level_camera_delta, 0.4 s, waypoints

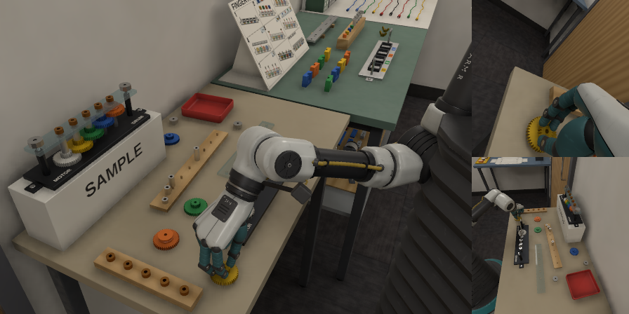R -20 582 462, -1 100 -4, -69 -4 -72, 10, tips 15 33 125, 24 56 126, 6 59 125, -10 42 56, -22 42 51. Base. Camera 608, 0 59 81, 100 0 0

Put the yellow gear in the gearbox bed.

R501430504500500500490t501510498i499495498m500495498r500500500l501499501 B500500500
